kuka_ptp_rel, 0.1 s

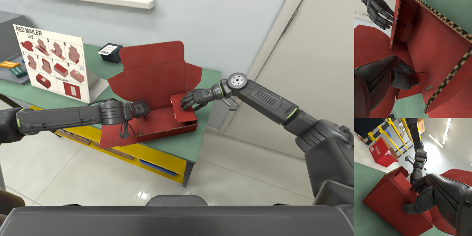R joints 56 43 -64 91 128 -59 -84, 485 -55 847, 4 52 -85, -26 83 49, 44, tips 14 14 105, 18 69 106, 3 72 105, -10 74 102, -23 75 92. L joints 78 58 -101 127 30 -50 19, 486 158 804, 44 28 -86, -49 87 3, 0, tips 13 -34 104, 18 -44 106, 4 -43 105, -10 -41 102, -22 -39 90. Torso joints 622. Base. Head 0 54. Camera 126 0 1282, 58 0 -81, 0 -100 0

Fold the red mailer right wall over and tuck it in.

R: GRIP(26.6)
R: SET_thumb({thumb_x -0.3, thumb_y -2.9, thumb_z 0.8})
R: SET_middle({middle_x 0.0, middle_y -3.1, middle_z 1.0})
R: SET_ring({ring_x 0.0, ring_y -5.2, ring_z 0.0})
R: SET_little({little_x 0.1, little_y -5.5, little_z 0.2})
L: GRIP(0.5)
